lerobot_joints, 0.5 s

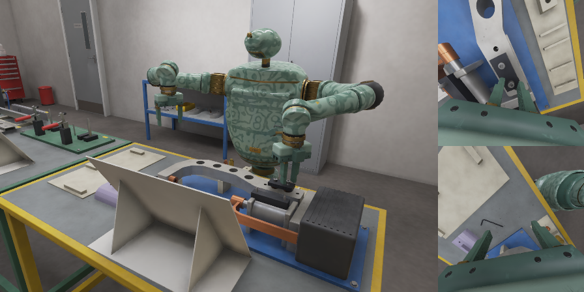R joints 110 66 -85 120 145 -125 39, 418 -301 207, 0 0 -100, -87 50 0, 84. L joints 114 42 -109 88 131 -98 121, 553 256 134, 0 0 -100, -74 67 0, 27. Torso joints 282. Base. Camera 1356 419 545, -83 -43 -36, -46 89 2
{"right_j1.pos": 109.7, "right_j2.pos": 66.1, "right_j3.pos": -84.7, "right_j4.pos": 119.6, "right_j5.pos": 144.5, "right_j6.pos": -125.0, "right_j7.pos": 38.6, "right_grip.pos": 76, "left_j1.pos": 114.0, "left_j2.pos": 42.1, "left_j3.pos": -108.9, "left_j4.pos": 87.9, "left_j5.pos": 130.7, "left_j6.pos": -97.6, "left_j7.pos": 120.9, "left_grip.pos": 25, "t1.pos": 281.7, "forward.pos": 0.0, "left.pos": 0.0, "turn_left.pos": 0.0}

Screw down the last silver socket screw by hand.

{"right_j1.pos": 109.7, "right_j2.pos": 66.1, "right_j3.pos": -84.8, "right_j4.pos": 119.6, "right_j5.pos": 144.5, "right_j6.pos": -125.0, "right_j7.pos": 38.6, "right_grip.pos": 76, "left_j1.pos": 118.1, "left_j2.pos": 40.7, "left_j3.pos": -115.5, "left_j4.pos": 87.7, "left_j5.pos": 132.5, "left_j6.pos": -92.9, "left_j7.pos": 153.7, "left_grip.pos": 25, "t1.pos": 281.7, "forward.pos": 0.0, "left.pos": -0.1, "turn_left.pos": 0.0}
